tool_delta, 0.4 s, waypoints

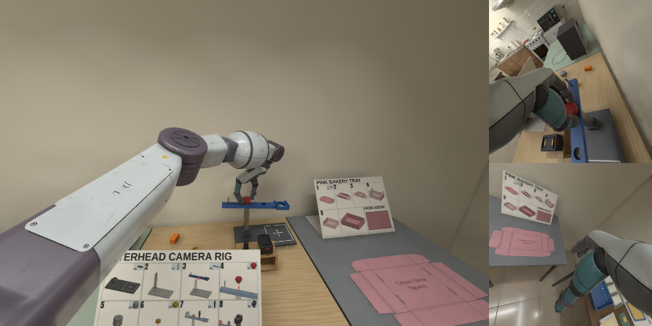R 754 202 97, 0 100 0, 41 0 91, 119, tips 21 -13 152, 30 130 154, 6 130 155. L 9 392 708, -1 100 0, 92 1 40, 33, tips 21 -30 154, 30 -84 155, 6 -84 155. Base. Head 25 17. Camera 1447, 0 30 95, 100 0 0

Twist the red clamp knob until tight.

R500499500m500500500 L500501500500500565483t501486497i500511497m500502499 B500500500
